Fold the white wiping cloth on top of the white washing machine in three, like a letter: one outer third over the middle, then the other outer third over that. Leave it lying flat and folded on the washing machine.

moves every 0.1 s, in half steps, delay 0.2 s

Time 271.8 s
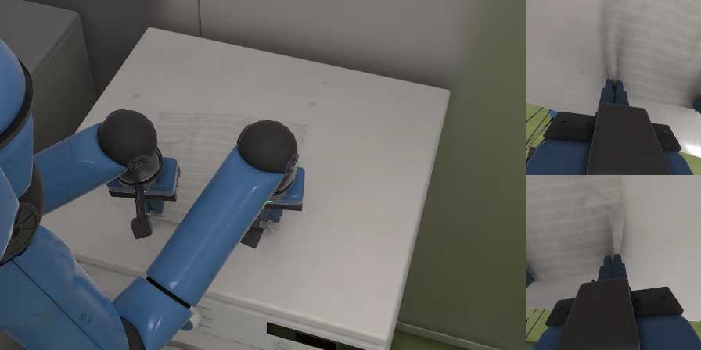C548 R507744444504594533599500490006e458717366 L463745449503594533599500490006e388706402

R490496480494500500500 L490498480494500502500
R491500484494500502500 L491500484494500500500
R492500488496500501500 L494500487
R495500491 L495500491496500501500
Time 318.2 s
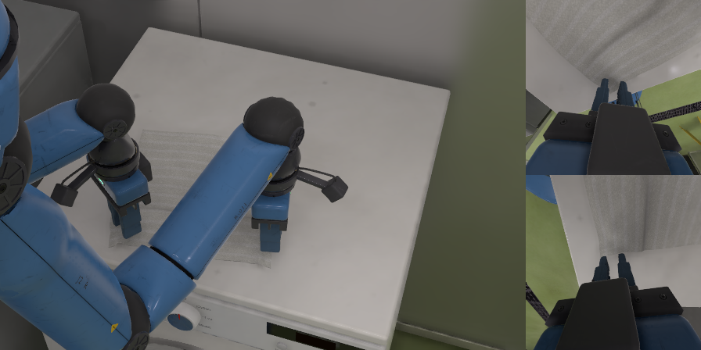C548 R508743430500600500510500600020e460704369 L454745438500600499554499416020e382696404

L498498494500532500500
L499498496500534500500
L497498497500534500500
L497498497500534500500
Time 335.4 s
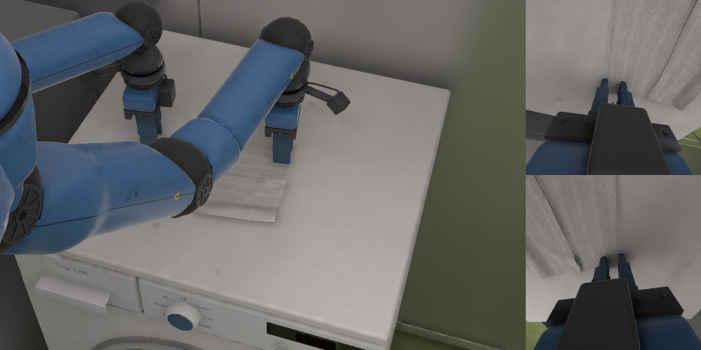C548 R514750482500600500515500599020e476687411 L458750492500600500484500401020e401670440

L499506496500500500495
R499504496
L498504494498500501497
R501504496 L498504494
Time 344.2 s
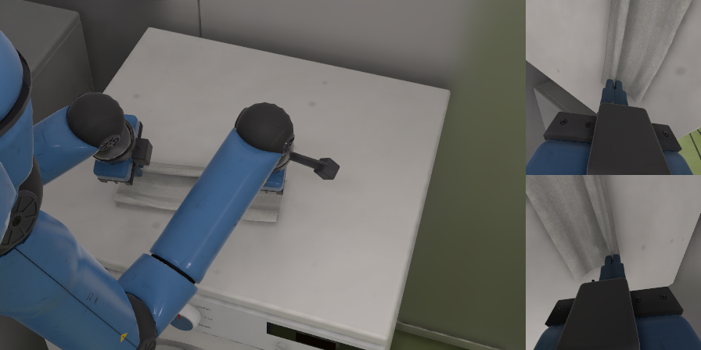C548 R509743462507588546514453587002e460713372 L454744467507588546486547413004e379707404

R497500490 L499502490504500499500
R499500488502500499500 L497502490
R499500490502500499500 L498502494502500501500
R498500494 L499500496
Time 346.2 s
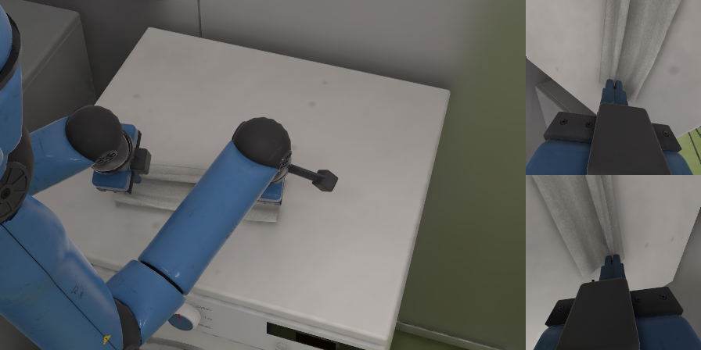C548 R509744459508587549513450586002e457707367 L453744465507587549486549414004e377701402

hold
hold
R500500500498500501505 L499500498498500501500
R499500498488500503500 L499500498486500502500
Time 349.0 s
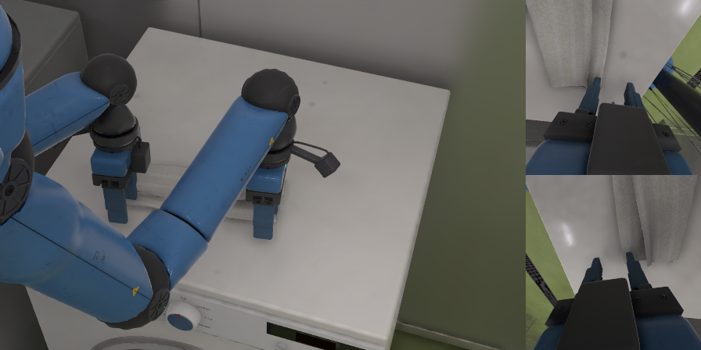C548 R506746440498599488515512598045e464702381 L451746448498599488485487402045e385694412

R498480492516500498500 L500480492516500498500
R498480494518498497500 L500480492516500498500
R501480496518500497500 L498482494516500498500
R499488498510500499500 L498488499512500499500
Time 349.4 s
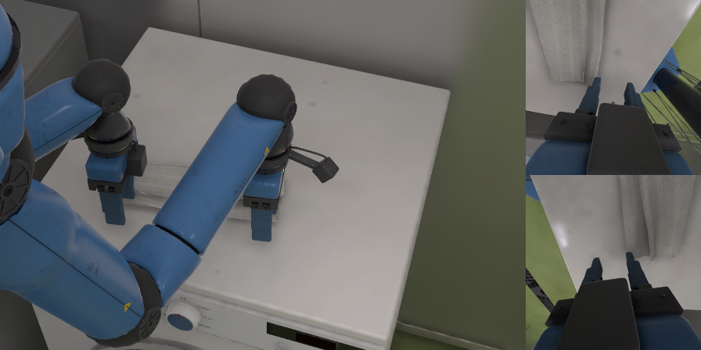C548 R505742438500600496516504599045e462704376 L451743446499600496485496401045e382697408

hold
R500500500500500500500
hold
R500500500500500500495 L500500500500500500495
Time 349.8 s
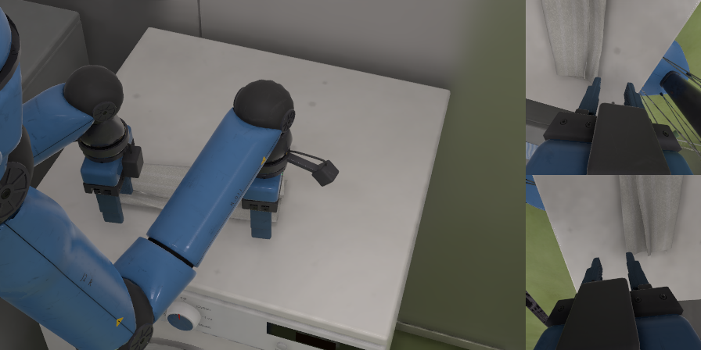C548 R505740437501600505515495599045e460705372 L450740445501600505485505401045e381698406

R501500504 L501500502
R502500508 L502500506
R502502516498500501495 L502502514498500501500
R503506524 L504504522
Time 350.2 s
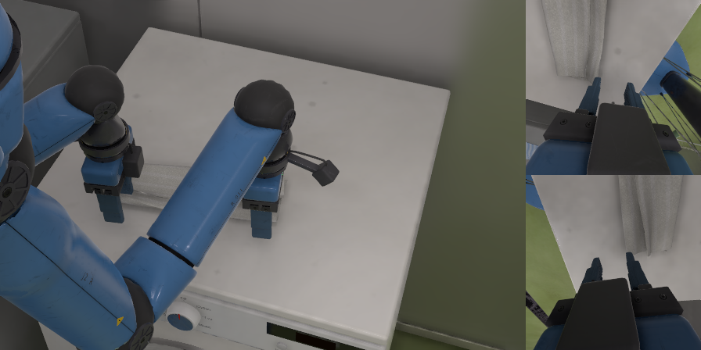C548 R505740438501600505515495599041e460705373 L451740445501600505485505401045e381698406

R505506532498500501495 L506506529498500499495
R506506538498500501500 L507510531496500499500
R505506540498500501495 L505508534496500501495
R505508538496500501500 L505506534498500501500
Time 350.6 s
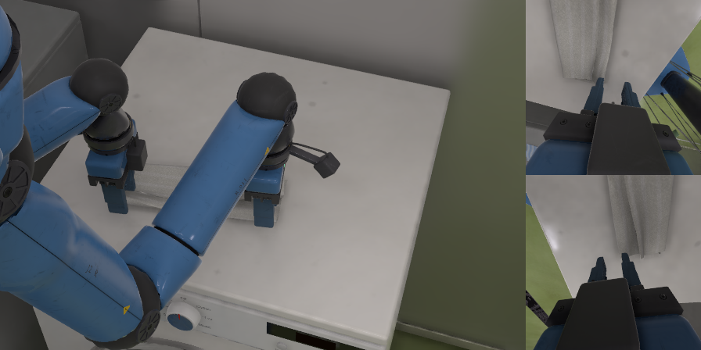C548 R506741442500600503515497599031e462703377 L451741450501600503485503401035e383696408

R506506536496500499495 L504506530498500501495
R507504531 L503504526498500501500
R505504524500500500500 L503502520498500501495
R502502514 L503502512
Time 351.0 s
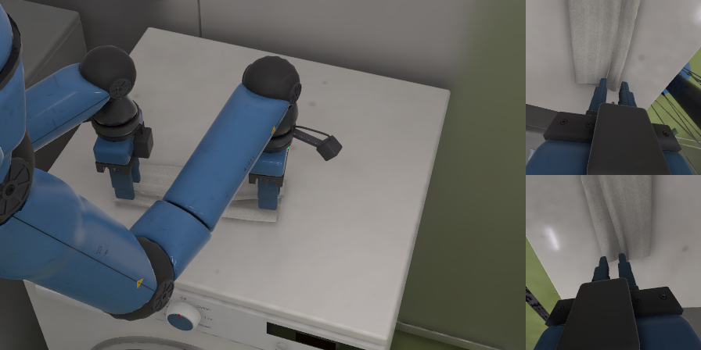C548 R508743451500600500515500599021e466700384 L453743457500600501485501401025e386693413

R500500506500500500500 L502500506
hold
R500498500500500500503
hold
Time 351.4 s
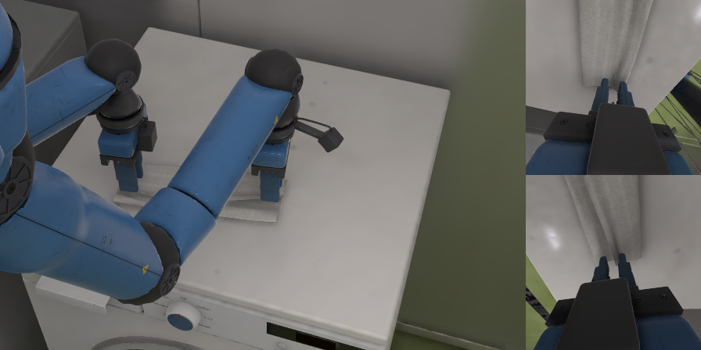C548 R508743455500600500515500599021e467698387 L453744460499600500485499401020e387691416

L499500498500500500503
R500500500500500500494
hold
L500500500500500500497
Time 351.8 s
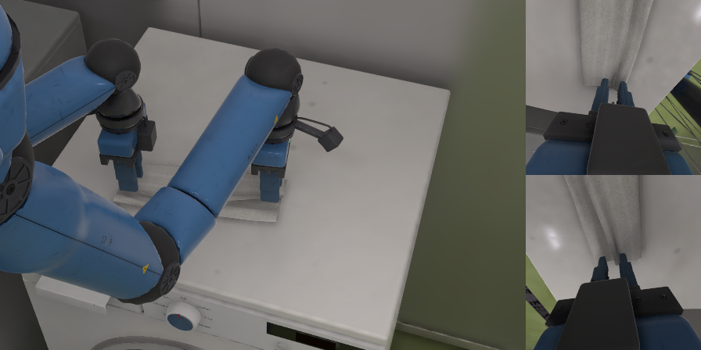C548 R508743455500600500515500599024e467698387 L453744460500600500485500401020e387691416

R499498498500500500504
hold
R500500500 L500498500
hold
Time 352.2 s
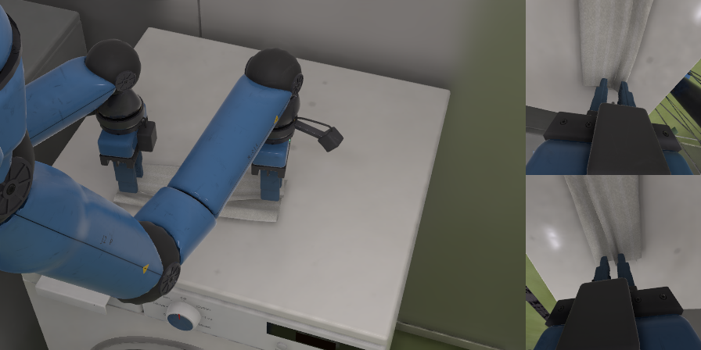C548 R508743455500600500515500599018e467698387 L453744460499600500485500401018e387691416

hold
L500498500
hold
hold
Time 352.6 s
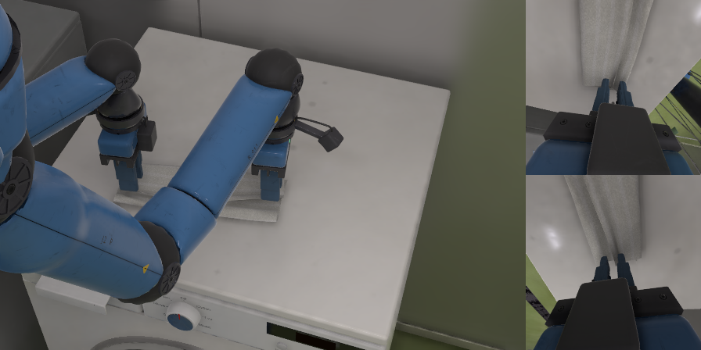C548 R508743455500600500515500599018e467698388 L453744460499600500485500401018e387691416

R500500500500500500505 L499502498500500500504
R500504500 L498504501
R500506500 L498508501
R499510502 L501510502
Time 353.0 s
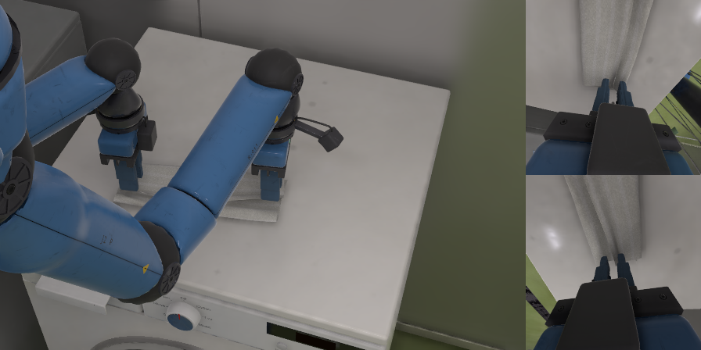C548 R508743455500600500515500599018e467698388 L453744460499600500485500401018e387691416

R499512504 L501512502
R501512504 L501512502
R503512503 L501512502
R502510501 L501510502
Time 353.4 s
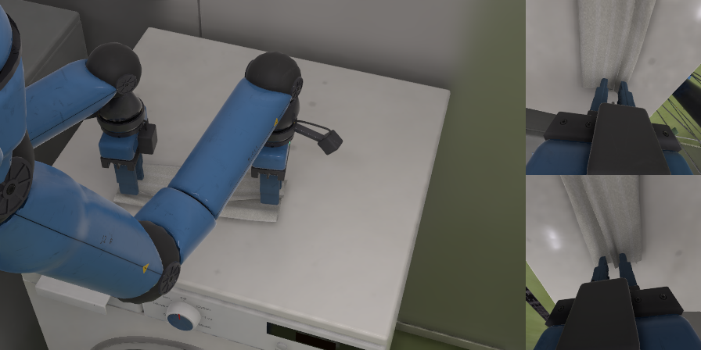C548 R508746455500600500515500599023e467698388 L453746461500600500485500401022e387691416

R500506500 L500506500
R500504500 L498504501
hold
hold
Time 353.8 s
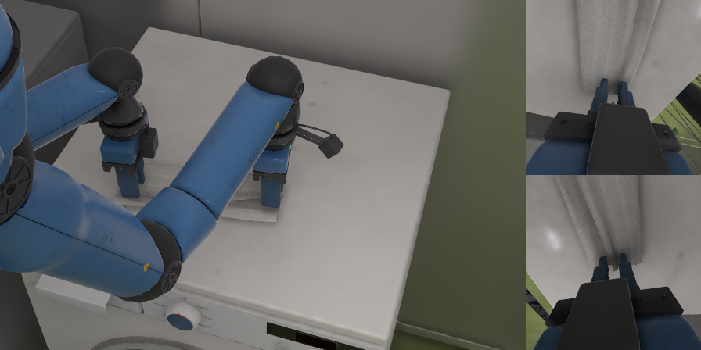C548 R509748456500600500515500599023e467698388 L453748461499600500485500401022e387691416

R500500500500500500497 L500500500500500500497
R500500500500500500496 L499500498500500500496
R500500500500500500508 L501498498500500500508
L499498498500500500497
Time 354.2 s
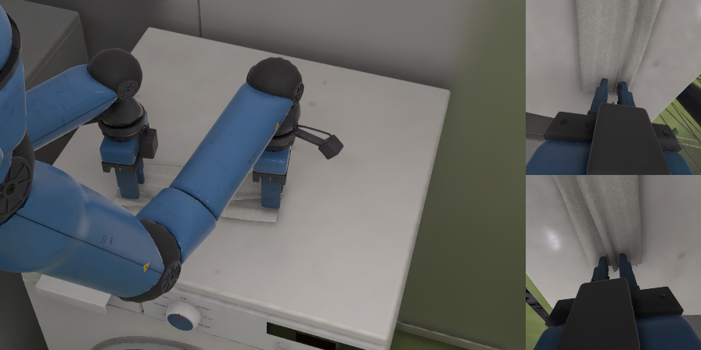C548 R509748456500600500515500599023e467698388 L453749461499600500485500401021e387691416

hold
L500500500
R499498498500500500497
L499500498
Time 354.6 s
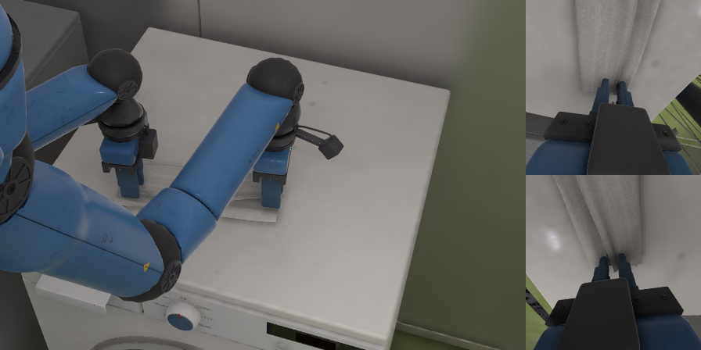C548 R509748456500600500515500599021e467698388 L453749461499600500485500401020e387691416

R499500496 L499500496500500500497
R498500494500500500508 L498498494
R498498494500500500497 L498498494500500500497
R499498496 L499500496
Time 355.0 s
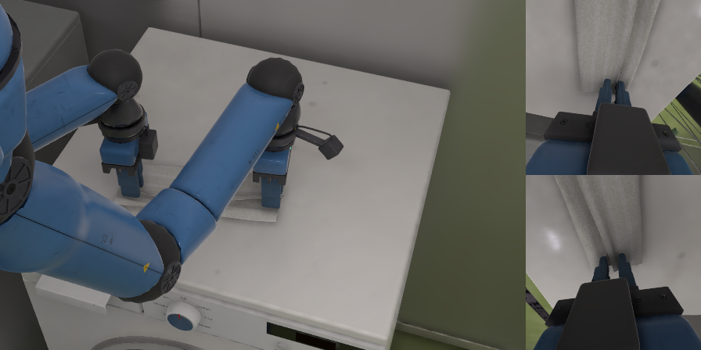C548 R509748455500600500515500599018e467698387 L453749460499600500485500401012e387691416

R499500496 L499500496500500500497
R498500494500500500497 L498500494
hold
R499500498500500500497 L499498496
